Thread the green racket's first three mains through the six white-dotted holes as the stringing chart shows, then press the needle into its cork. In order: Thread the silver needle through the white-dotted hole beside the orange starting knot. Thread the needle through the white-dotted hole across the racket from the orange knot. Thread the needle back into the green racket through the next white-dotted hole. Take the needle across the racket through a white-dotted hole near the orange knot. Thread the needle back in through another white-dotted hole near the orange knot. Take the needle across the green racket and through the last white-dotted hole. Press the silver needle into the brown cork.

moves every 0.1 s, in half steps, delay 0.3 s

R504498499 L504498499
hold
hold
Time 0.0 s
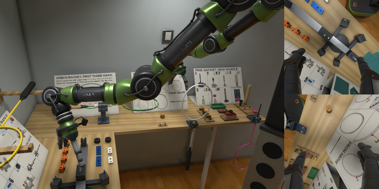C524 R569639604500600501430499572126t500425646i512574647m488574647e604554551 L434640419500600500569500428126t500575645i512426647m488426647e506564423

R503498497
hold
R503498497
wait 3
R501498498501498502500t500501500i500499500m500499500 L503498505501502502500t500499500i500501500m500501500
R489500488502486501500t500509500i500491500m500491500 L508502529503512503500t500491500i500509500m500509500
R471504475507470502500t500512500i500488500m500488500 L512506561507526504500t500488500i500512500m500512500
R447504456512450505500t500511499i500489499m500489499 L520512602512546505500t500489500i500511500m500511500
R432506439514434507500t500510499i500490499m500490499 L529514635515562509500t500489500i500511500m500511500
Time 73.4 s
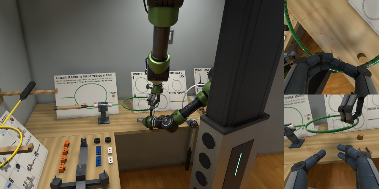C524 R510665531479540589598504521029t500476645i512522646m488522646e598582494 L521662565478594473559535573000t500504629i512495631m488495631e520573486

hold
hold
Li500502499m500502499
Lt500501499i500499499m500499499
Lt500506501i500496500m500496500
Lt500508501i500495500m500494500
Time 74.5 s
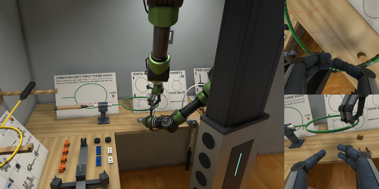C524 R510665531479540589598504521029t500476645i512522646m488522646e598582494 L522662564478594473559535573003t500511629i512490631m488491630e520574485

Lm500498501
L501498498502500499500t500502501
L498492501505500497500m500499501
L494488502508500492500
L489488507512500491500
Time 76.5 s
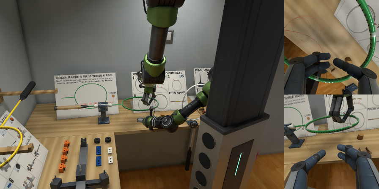C524 R510665531479540589598504521029t500476645i512522646m488522646e598582494 L515663574497600496564505577005t500512630i512489631m488490631e514576482

hold
hold
hold
L503498497
L505498497
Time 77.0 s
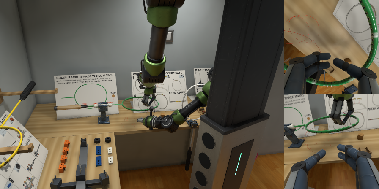C524 R510665531479540589598504521029t500476645i512522646m488522646e598582494 L515665574497600497564504577005t500512630i512489631m488490631e514575483

L507498496
L509498494
hold
L509498494
L509498494
L509500494
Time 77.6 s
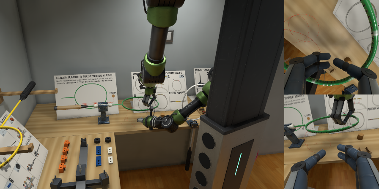C524 R510665531479540589598504521029t500476645i512522646m488522646e598582494 L516665574497600497564504577005t500512630i512489631m488490631e515575482

L511498493
L512498491
L514496490
L513496488
L512496491
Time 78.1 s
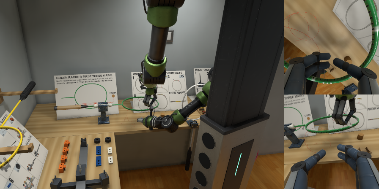C524 R510665531479540589598504521029t500476645i512522646m488522646e598582494 L518665573497600497564504577005t500512630i512489631m488490631e515576481

L512496491
L512496491
L512498491
L513498488
L513498488
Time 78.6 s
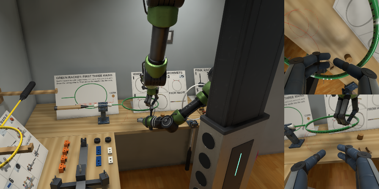C524 R510665531479540589598504521029t500476645i512522646m488522646e598582494 L520664571497600497564504577005t500512630i512489631m488490631e516577479

L514498490
L514498490
L512498491
L510498489
hold
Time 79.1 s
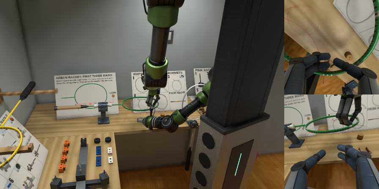C524 R510665531479540589598504521029t500476645i512522646m488522646e598582494 L522664570497600497564504577005t500512630i512489631m488490631e517578477

L506498492
hold
L505498495
hold
L501498498
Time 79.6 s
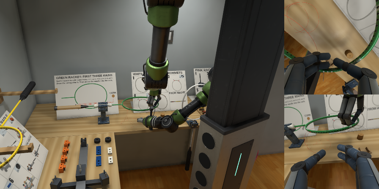C524 R510665531479540589598504521029t500476645i512522646m488522646e598582494 L524664568497600497564504577005t500512630i512489631m488490631e517578475

Lm500499500
Lm500499499
hold
L502500499
hold
L500498500t500504499i500497499m500495500
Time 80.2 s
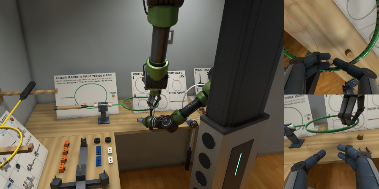C524 R510665531479540589598504521029t500476645i512522646m488522646e598582494 L524664568498600497564504577005t500512630i512489631m488490630e517578475

L496496501
L493490504t500505500m500495501
L492478502t500502500i500499500
L499468496t500500501m500500501
L509464487497500505500
L519470478494500510500t500499500m500502500
L529480470491500515500
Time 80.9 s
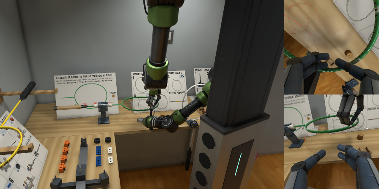C524 R510665531479540589598504521029t500476645i512522646m488522646e598582494 L523663569497600497564504577014t500516629i512486630m488484630e517578475

L534488462488500518500
L537492459489500520500
L536494462488500518500
L534500462488502518500
L527506468489502515500
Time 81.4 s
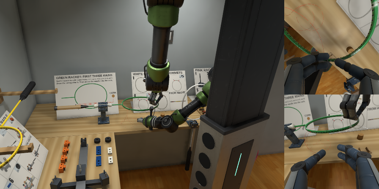C524 R510665531479540589598504521029t500476645i512522646m488522646e598582494 L526658565491599493563511577012t500515629i512486630m488486631e519580471

L516514475
L509516485
L502512491
hold
L501502498
